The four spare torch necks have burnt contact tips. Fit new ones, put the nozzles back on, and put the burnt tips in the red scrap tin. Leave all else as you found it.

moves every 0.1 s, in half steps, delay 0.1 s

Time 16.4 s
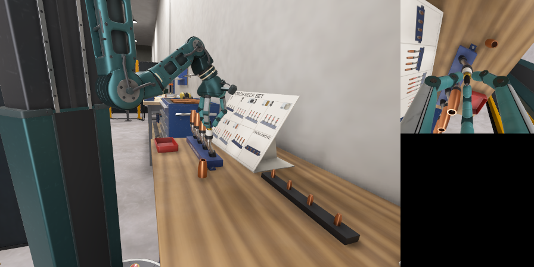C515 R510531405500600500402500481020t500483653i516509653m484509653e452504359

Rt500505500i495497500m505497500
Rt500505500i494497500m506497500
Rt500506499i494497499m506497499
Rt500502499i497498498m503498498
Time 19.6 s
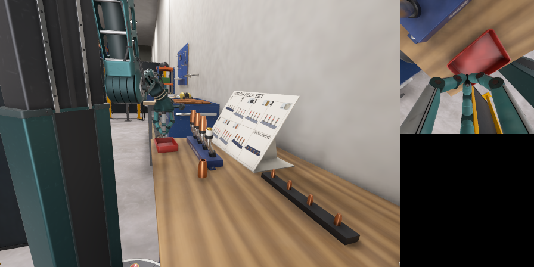C515 R460552452500600500424500435006t500489652i510506652m490506652e449502375

R503522498
R505542497
R504548495
R502542499
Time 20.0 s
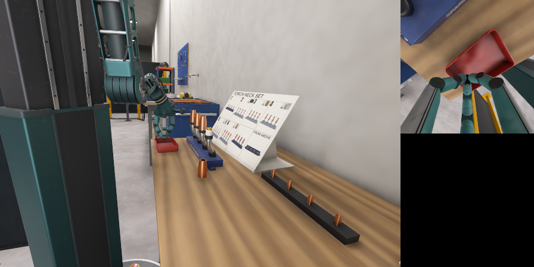C515 R461558451500600500424500435006t500489652i510506652m490506652e450502374

R500526500
hold
hold
hold
R500500500500502500500t500506497i492495495m509495495
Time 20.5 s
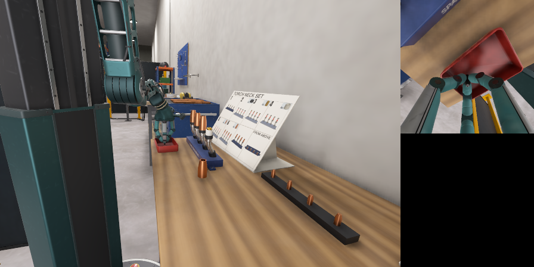C515 R461562451500600500424500435006t500489652i510506652m490506652e450502374

R500500500500504500500t500501500i499500500m501500500
Rt500499500i501500500m499500500
R500496500500502500500t500499500i501501500m499501500
R500478500500502500500t500498499i502501499m498501499
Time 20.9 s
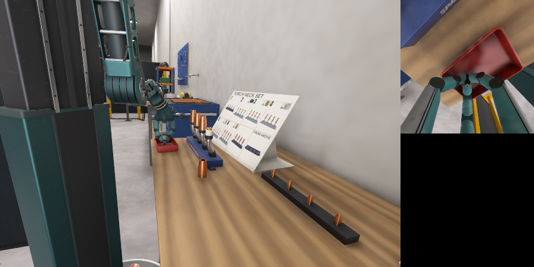C515 R461562451500600500423500436009t500488653i511507653m488507653e450502374

R502452499500502500500t500497499i502501499m498501499
R505422497500508500500t500495500i504502500m496502500
R512402493500514500500m497502500
R526394485500516500500
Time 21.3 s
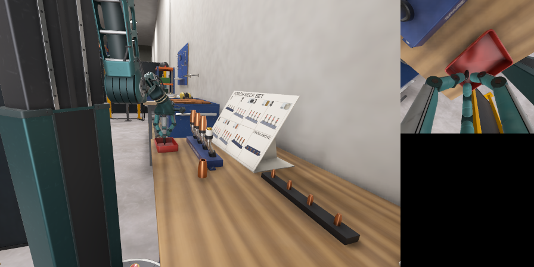C515 R461553451500600500421500438015t500484652i514508652m486508652e450502374

R540398477498516501500
R557406467498516501500
R570418457497516499500
R578434447497516499500
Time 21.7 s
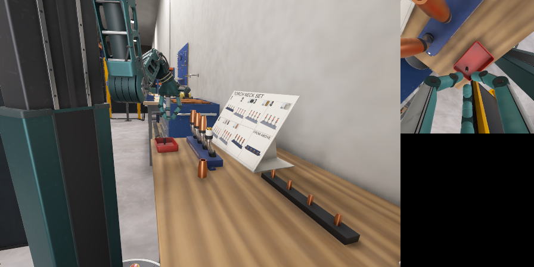C515 R469532447499600501415500448020t500482652i516509653m484509652e451501377

R584448442499516498500
R589460434499516498500
R590470431497514499500
R590480429497514499500
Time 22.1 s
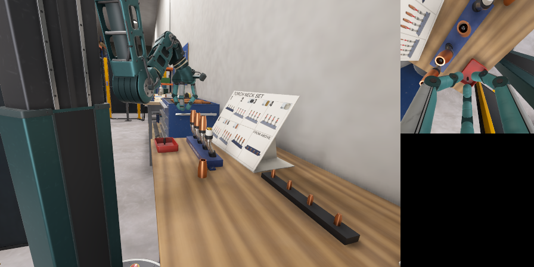C515 R486520434500600501409500458020t500482652i516509653m484509652e455502375

R590490429499514498500
R589498427499516498500
R589502427500516500500
R586508426500516500500
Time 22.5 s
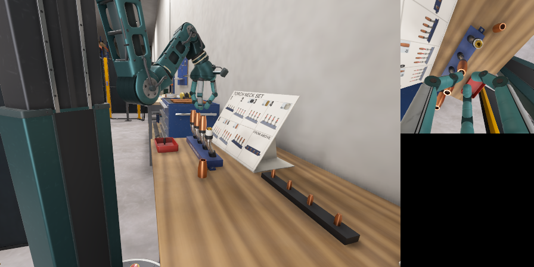C515 R505517419500600500405500468020t500482652i516509653m484509652e460502371

R586514426499516498500
R588520428499516498500
R588526428499516498500
R586532429499516498500
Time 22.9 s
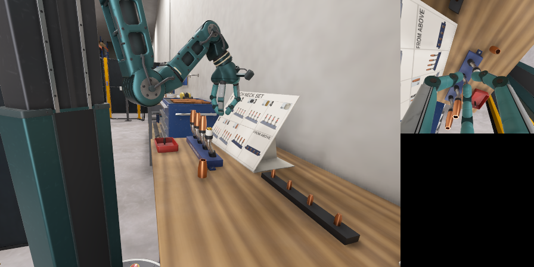C515 R521519405499600501403499478020t500482652i516509653m484509652e464502368

R585536432499516498500
R584542437499518498500
R582552438499520498500
R579562442498520497500
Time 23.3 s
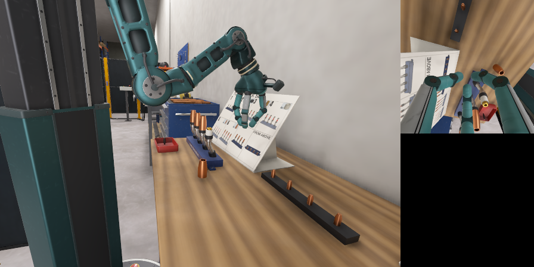C515 R539526390499600501401499489020t500482652i516509653m484509652e470501365

R574570448498520497500
R564580458501522497500
R549586469501522497500
R529574483499518498500
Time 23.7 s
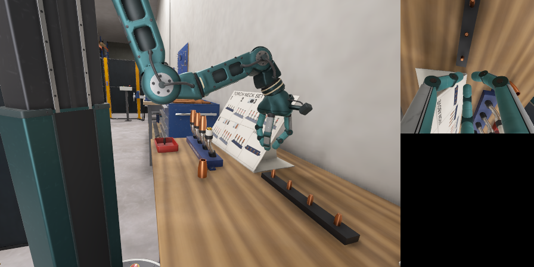C515 R556542377499600501400499506020t500482653i516509653m484509652e476499364

R513554495498512497500
R504528502
hold
hold
